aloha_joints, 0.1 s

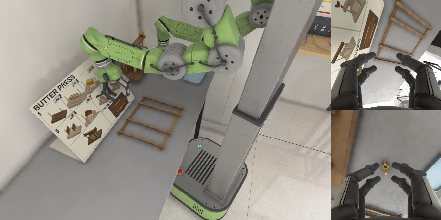R joints -19 -18 49 65 140 119 -64, 436 -79 53, 0 0 -100, -74 -68 0, 26, tips 18 -21 147, 18 21 146, -18 21 146, -18 -21 146. L joints 20 -30 86 44 67 -157 84, 375 308 160, -27 -7 -96, -78 -57 26, 46, tips 18 30 146, 18 -31 147, -18 -31 146, -18 31 146. Torso joints 807. Base. Camera -200 742 819, 41 -54 -74, -79 -61 0
[0.342, -0.522, 1.500, 0.773, 1.167, -2.747, 1.460, 0.36, 0.018, 0.030, 0.146, 0.018, -0.031, 0.147, -0.018, -0.031, 0.146, -0.018, 0.031, 0.146, -0.324, -0.309, 0.848, 1.140, 2.437, 2.070, -1.119, 0.21, 0.018, -0.021, 0.147, 0.018, 0.021, 0.146, -0.018, 0.021, 0.146, -0.018, -0.021, 0.146, 0.807, 0.000, 0.000, 0.000]

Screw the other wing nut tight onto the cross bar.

[0.342, -0.521, 1.500, 0.772, 1.167, -2.747, 1.460, 0.36, 0.018, 0.031, 0.146, 0.018, -0.032, 0.146, -0.018, -0.031, 0.146, -0.018, 0.031, 0.146, -0.328, -0.312, 0.844, 1.135, 2.446, 2.052, -1.176, 0.20, 0.018, -0.021, 0.147, 0.018, 0.021, 0.146, -0.018, 0.020, 0.146, -0.018, -0.021, 0.146, 0.807, 0.000, 0.000, 0.000]
